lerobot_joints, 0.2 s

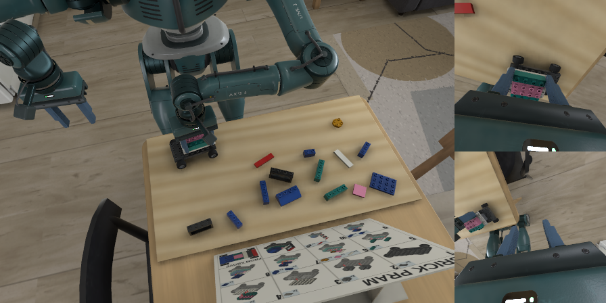R joints 97 71 -85 129 -81 98 -120, 340 -271 241, 0 0 -100, -2 -100 0, 50. L joints 69 14 -86 104 70 -94 98, 364 -12 87, 0 0 -100, 18 -98 0, 62. Torso joints 347. Base. Camera 793 21 752, -50 5 -86, 18 98 -4
{"right_j1.pos": 97.3, "right_j2.pos": 70.7, "right_j3.pos": -84.8, "right_j4.pos": 128.9, "right_j5.pos": -80.5, "right_j6.pos": 97.9, "right_j7.pos": -119.8, "right_grip.pos": 46, "left_j1.pos": 69.4, "left_j2.pos": 14.4, "left_j3.pos": -85.7, "left_j4.pos": 104.0, "left_j5.pos": 70.4, "left_j6.pos": -93.7, "left_j7.pos": 98.3, "left_grip.pos": 57, "t1.pos": 347.4, "forward.pos": 0.0, "left.pos": 0.0, "turn_left.pos": 0.0}

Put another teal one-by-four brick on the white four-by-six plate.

{"right_j1.pos": 97.4, "right_j2.pos": 70.6, "right_j3.pos": -84.7, "right_j4.pos": 128.9, "right_j5.pos": -80.4, "right_j6.pos": 98.0, "right_j7.pos": -119.8, "right_grip.pos": 46, "left_j1.pos": 69.3, "left_j2.pos": 14.7, "left_j3.pos": -85.7, "left_j4.pos": 104.6, "left_j5.pos": 70.2, "left_j6.pos": -93.7, "left_j7.pos": 98.6, "left_grip.pos": 47, "t1.pos": 346.9, "forward.pos": 0.2, "left.pos": -0.1, "turn_left.pos": 0.0}
